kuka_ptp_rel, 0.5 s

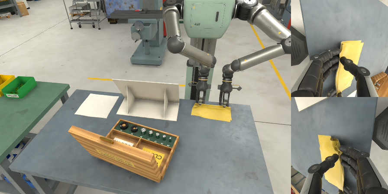R joints 74 -8 -128 104 -74 -50 29, 374 19 34, 48 -1 -88, -88 0 -48, 3, tips 0 -11 145, 23 9 146, 0 10 146, -23 11 147. L joints 70 40 -130 124 -31 -67 -32, 372 176 34, 48 1 -88, 88 0 48, 1, tips 0 10 145, 23 -8 147, 0 -9 146, -23 -9 147. Torso joints 906. Base. Camera 1486 -34 919, -76 -23 -61, -24 97 -7

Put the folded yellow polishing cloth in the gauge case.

R: PTP_REL {A1 2.55, A2 -0.77, A3 1.82, A4 5.18, A5 -3.43, A6 4.07, A7 5.74}
R: GRIP(15.8)
R: SET_thumb({thumb_x 0.0, thumb_y -5.5, thumb_z 0.3})
R: SET_index({index_x 0.0, index_y 6.0, index_z 0.4})
R: SET_middle({middle_x 0.0, middle_y 6.1, middle_z 0.9})
R: SET_ring({ring_x 0.0, ring_y 4.2, ring_z -0.1})
L: PTP_REL {A1 -7.32, A2 4.04, A3 14.01, A4 4.59, A5 -21.23, A6 -0.51, A7 10.13}
L: GRIP(13.0)
L: SET_thumb({thumb_x 0.0, thumb_y 6.4, thumb_z -0.3})
L: SET_index({index_x 0.0, index_y -7.6, index_z 0.9})
L: SET_middle({middle_x 0.0, middle_y -7.9, middle_z 1.4})
L: SET_ring({ring_x 0.0, ring_y -4.4, ring_z -0.3})
SET_torso({t1 -2.7})
